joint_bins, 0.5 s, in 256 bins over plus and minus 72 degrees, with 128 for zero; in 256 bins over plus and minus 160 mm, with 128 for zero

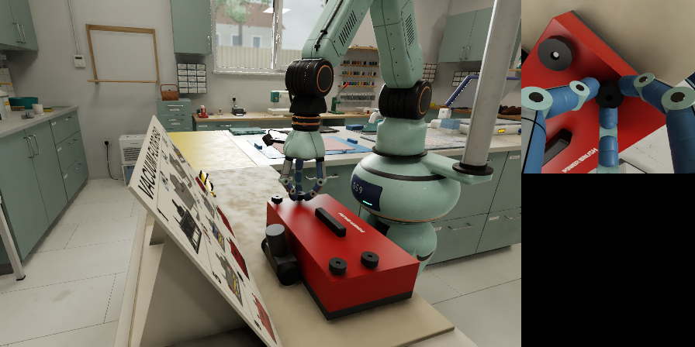R joints -23 26 112 -3 38 -167, 418 179 103, 0 0 -100, -98 -22 0, 19, tips 0 -17 147, 17 9 147, -14 8 146. Torso joints 311. Base. Camera 690 705 353, -30 -90 -33, -95 31 2

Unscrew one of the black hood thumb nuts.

128 128 128 127 129 143 53 128 111 133 146 141 136 109 134 135 128 128 128 128
